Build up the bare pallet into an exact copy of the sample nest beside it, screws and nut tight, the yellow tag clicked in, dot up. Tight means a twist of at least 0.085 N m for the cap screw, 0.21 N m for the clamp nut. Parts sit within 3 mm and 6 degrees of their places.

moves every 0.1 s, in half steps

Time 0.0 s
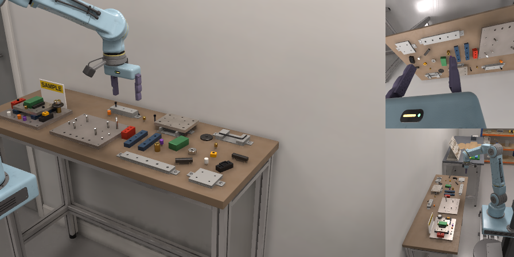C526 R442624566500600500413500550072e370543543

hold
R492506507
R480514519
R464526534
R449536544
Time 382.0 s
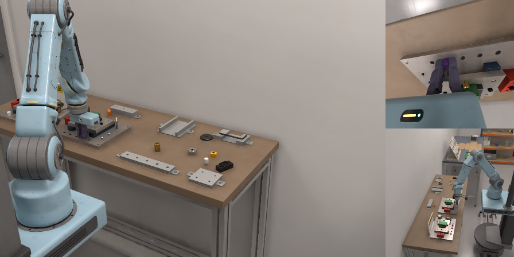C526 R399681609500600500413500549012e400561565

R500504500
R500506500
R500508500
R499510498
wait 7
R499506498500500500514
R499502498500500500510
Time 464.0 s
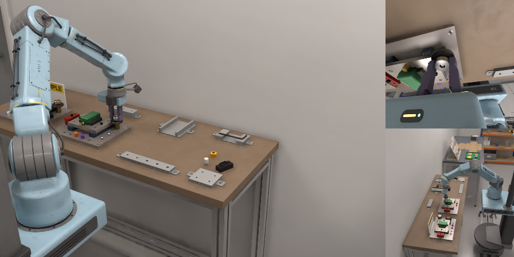C526 R431672625500600500585500447026e382576578

hold
hold
hold
R502500499500500500514
R502500499500500500508
R503500497
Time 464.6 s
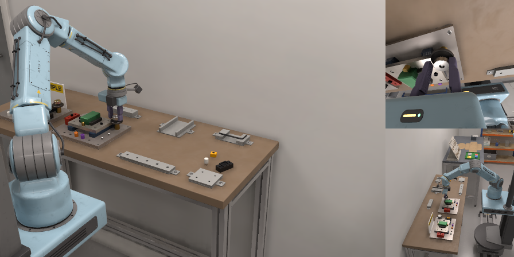C526 R431672625500600500584500445034e382576578

R503500497500494500500
R505500502500468500500
R506500509500438500500
R505500513500416500500
R501500514500402500500
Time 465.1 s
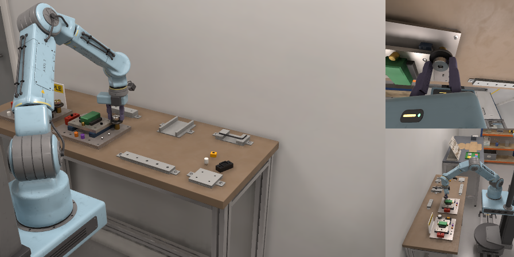C526 R432672627500600500600500493034e388574577

R500500515500396500500
R497500514500394500500
R493500514500394500500
R490500513500394500500
R488500509500396500500
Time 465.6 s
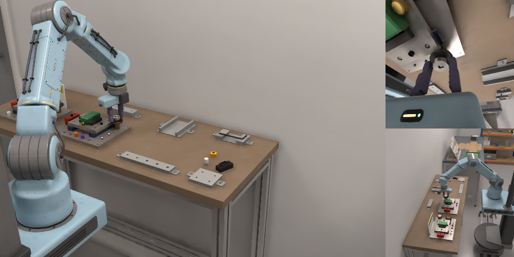C526 R431673631500600500560500580034e399570575

R487500510501396502500
R485500506500396500500
R486500501500396500500
R484500498500394500500
R485500495500396500500
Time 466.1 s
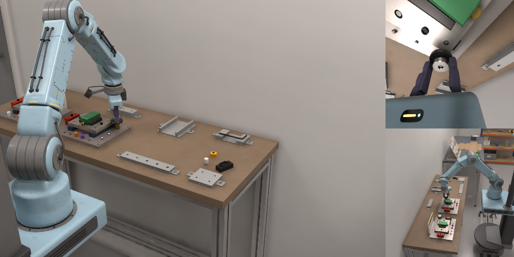C526 R427673631500600500474500597034e408568573

R484500493500396500500
R487498490500394500500
R490498487500396500500
R490500487500396500500
R494500485500396500500
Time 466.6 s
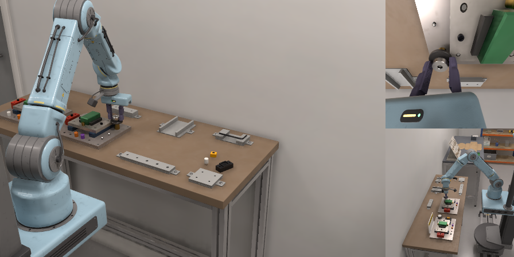C526 R424672628500600500402500521034e416566569

R499500486500396500500
R503498486500396500500
R505500485500396500500
R509500486500396500500
R513500489500394500500
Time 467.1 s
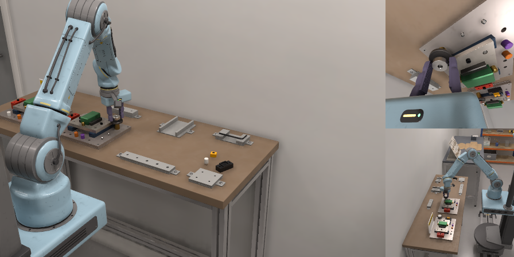C526 R425672624500600500429500430034e426566565

R512500491500396500500
R512500493500394500500
R516500496500394500500
R517500500500396500500
R516500502500394500500
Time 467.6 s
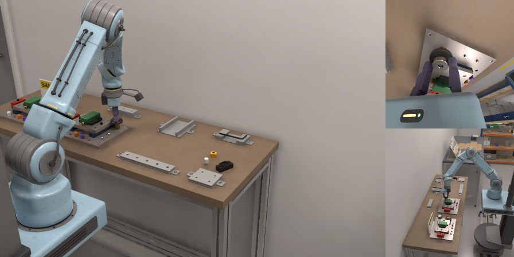C526 R429672623501600500521500402034e437568562

R515500505501394502500
R514502507501396502500
R510500509500398500500
R506500510500408500500
R506500510500426500500
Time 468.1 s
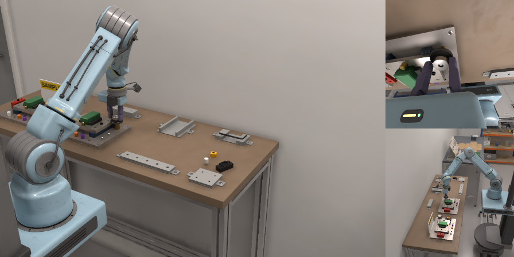C526 R432672626500600501591500458034e447573561

R505502507500456500500
hold
hold
hold
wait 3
R496500500
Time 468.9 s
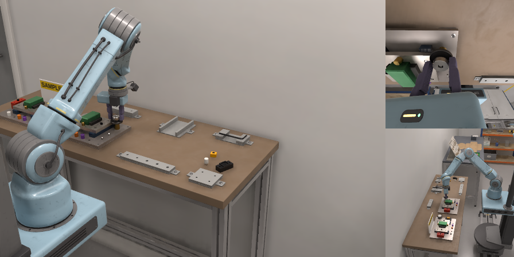C526 R432672626500600501595500469034e448574561

R494500500500500500466
hold
hold
hold
hold
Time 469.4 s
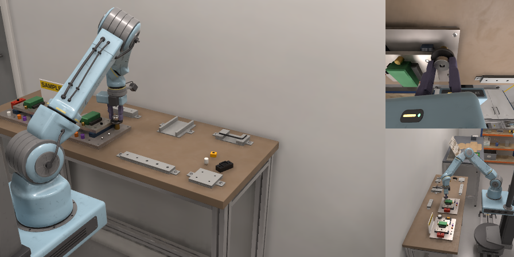C526 R431672626500600501595500469026e448574561

hold
hold
hold
R500500500500504500500
R497502497500530500500
R495502493500558500500
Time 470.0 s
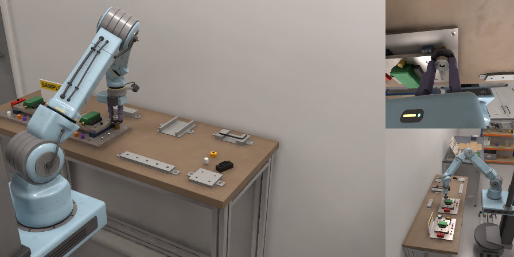C526 R431672626500600501589500455026e447574561

R493502492500580500500
R492502490500594500500e477484501
R490502491500600500500
R489502494500600500500
R487502494500602500500
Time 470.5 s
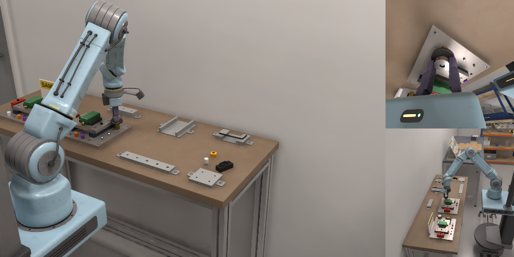C526 R429672624500600500530500404026e440569562

R488502496500600500500
R487502499500600500500
R487502501500602500500
R488502503500600500500
R489502504500602500500
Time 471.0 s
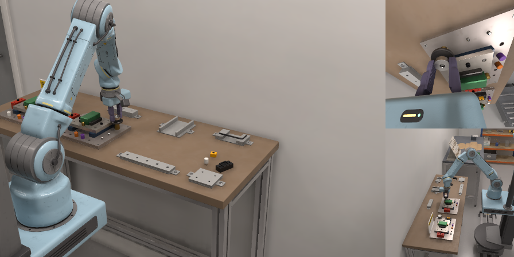C526 R426672625500600500432500426026e429566564

R490502506500602500500
R490502508500602500500
R493502509500600500500
R496502510498602501500
R497502510498602501500
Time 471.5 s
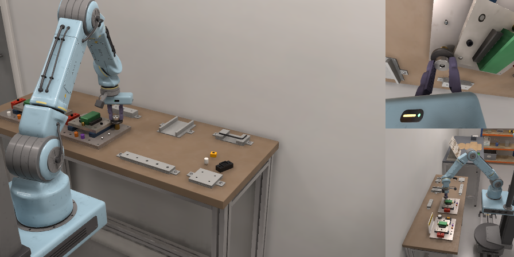C526 R425672628500600500400500503026e419566568

R499502509500602500500
R501502508500600500500
R503502507500602500500
R504502505501600502500
R506502504501600502500
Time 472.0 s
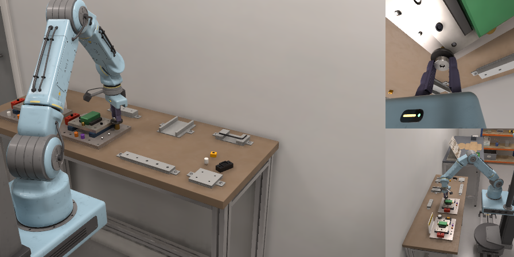C526 R427672630500600500445500584026e411567571

R505502502501588502500
R504502500501572502500
R500502500501542502500
hold
hold
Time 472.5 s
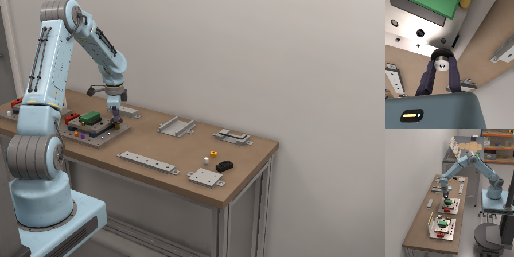C526 R428672631500600500495500600026e406568573

R499502498501526502500
R502502499501552502500
R504502499500568500500
R506502498500580500500
R505502496500586500500
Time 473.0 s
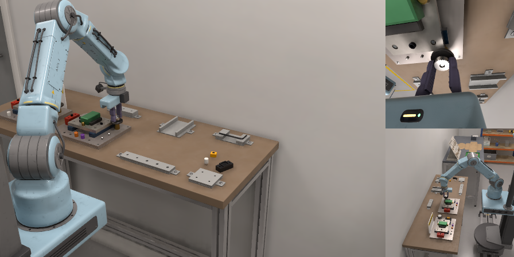C526 R430672630500600500550500587026e402569574

R505502496501584502500
R502502495501574502500
R503502497500560500500
R499500498500536500500
hold
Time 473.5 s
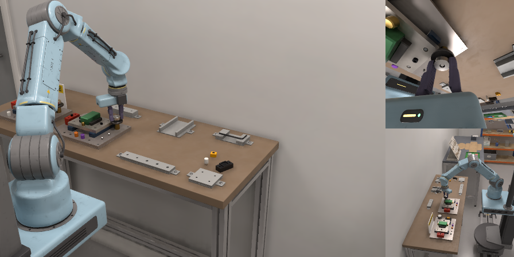C526 R431673629500600500587500550026e396571576

hold
R500502500500524500500
R500502496500552500500
R500502494500570500500
R499502492500580500500
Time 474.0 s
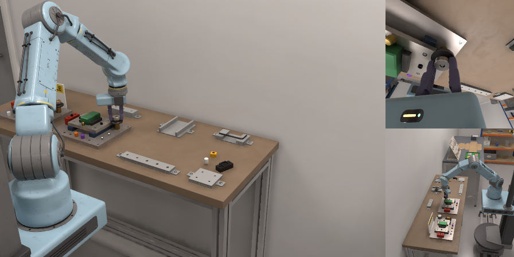C526 R431673628500600500599500512026e392572576

R498502490500586500500
R497502488500586500500
R496502491500576500500e470512505
R495502493500564500500
R497502497500540500500
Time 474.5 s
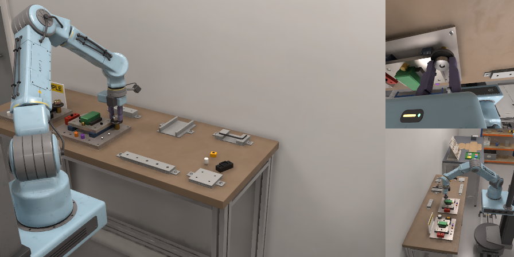C526 R431673626500600500587500451026e383575578

hold
hold
R497502499500514500500
R497502497500526500500
R496502495500532500500
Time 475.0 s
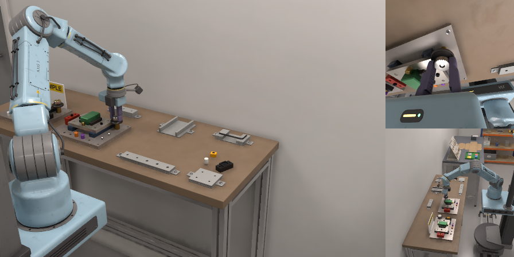C526 R431673625500600501577500436026e381576578

R497502497500536500500
R497502497500534500500
R497502499500528500500
R499502498500518500500e483514507
hold
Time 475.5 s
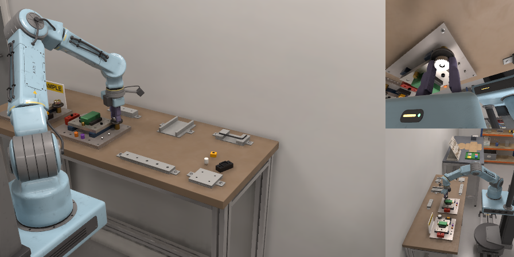C526 R430673625500600501561500421026e377579579

hold
hold
hold
R502500499498504501515
R502500499498504501508e493508505
hold
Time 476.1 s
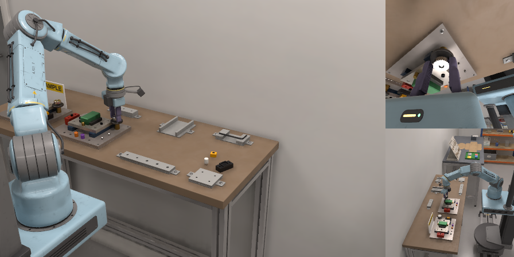C526 R430673624500600500560500420034e376580580

hold
hold
R501500497e490508502
hold
hold
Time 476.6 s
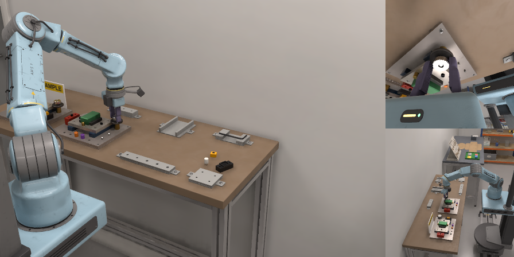C526 R430673624500600500560500420034e374581580

R502496499
R500492500
R500484500
R500476500
R500470500
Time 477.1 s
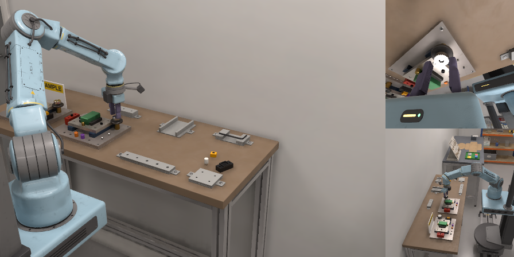C526 R430668624500600500560500420034e374579579

R500470500
R500476500
hold
hold
hold
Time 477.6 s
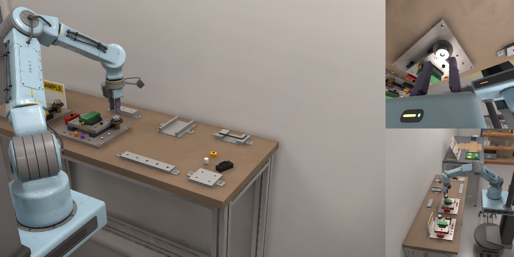C526 R430664624500600500560500420034e374577577

R516500492500492500505
R535500480500484500500
R558502466500476500500
R567506458500468500500
R576508453500464500500
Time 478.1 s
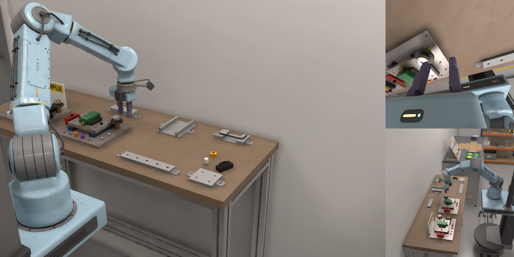C526 R441665618500600500573500432039e383574576

R576506453500464500505
R577506455500464500500
R576504457500466500500
R576502457500466500500
R575502455500464500505
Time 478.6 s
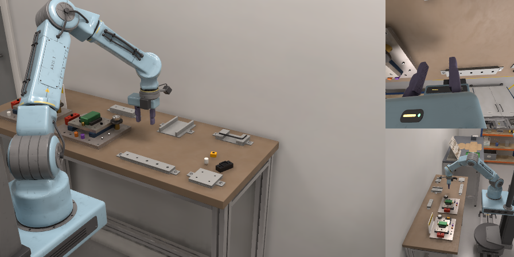C526 R462667605500600500592500460044e402569574

R572502454500464500500
R573502456500464500500
R575504455500464500500
R575506455500464500505
R575506455500464500500
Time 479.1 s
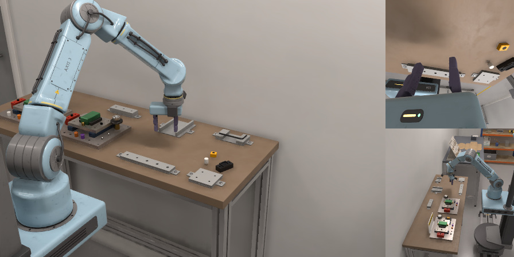C526 R485668592500600500600500497054e421568569

R577502455500464500500
R575502455500466500500
R576504457500466500505
R576506457500464500500
R577504456500464500500
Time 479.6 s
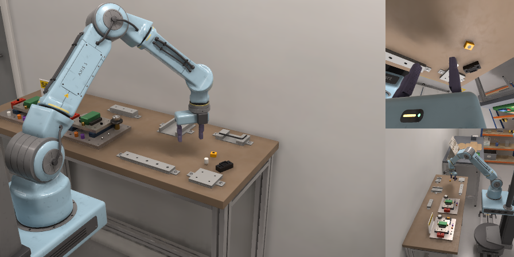C526 R506669580500600500595500531059e440570563

R574504458500464500500
R570508459500466500503
R564512462500472500500
R554516468502480499500
R547518471501486497500
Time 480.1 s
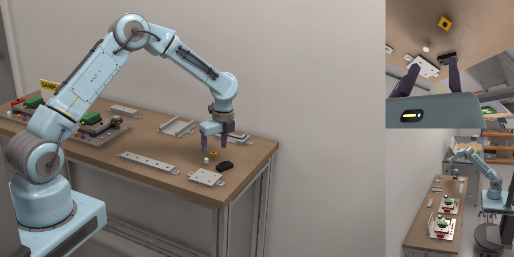C526 R523672570500600501584500555062e455576556

R541520473499488498500
R532522479500492500500
R524522484500494500500
R512520493
R502514499
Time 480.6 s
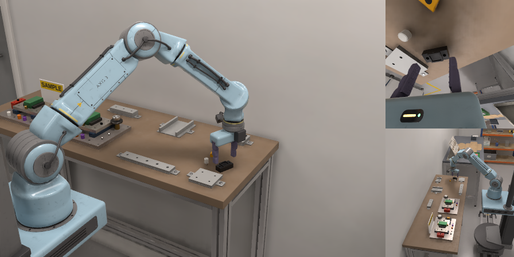C526 R530677565500600500580500560062e463581554

R498508501
hold
hold
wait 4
R501504497
R501506497
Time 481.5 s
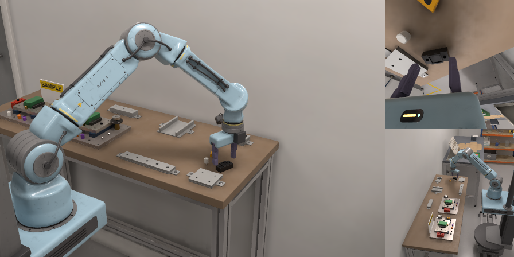C526 R529678565500600500580500559062e463581554

R499514498
R500518500
R502522499
R500522500
R498518501
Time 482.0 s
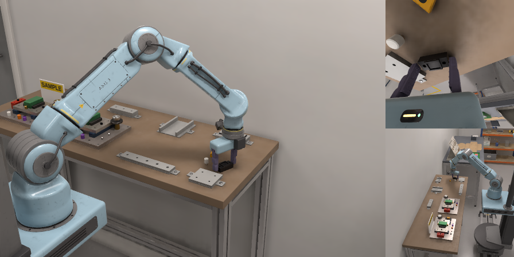C526 R529684565500600500580500559062e465584555

R498512501
hold
R497502499
R497500499500500500460
R500500500500498500460
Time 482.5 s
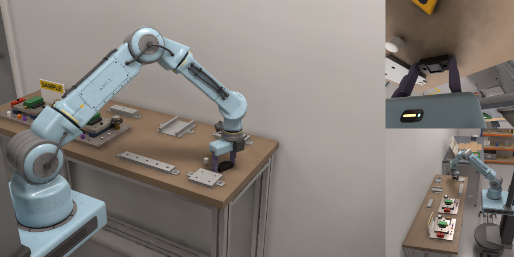C526 R529685565500600500580500560056e465584555

R500500500500500500460
R500500500500500500460
R500500500500500500490
R500500500500500500490
R500500500500500500490
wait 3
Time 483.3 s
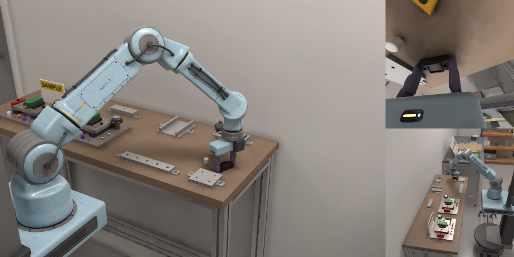C526 R529685565500600500580500560053e465584555

R500494500
R500486500
R500476500
R497468503
R484456508500498500500
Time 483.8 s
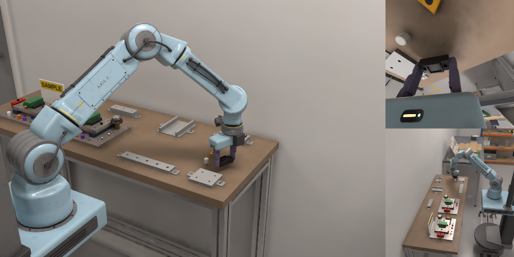C526 R528679565500600500580500560053e463582554

R469450514500496500500
R449462524500492500500
R433482533500490500500
R423494539500492500500
R423500539498492501500
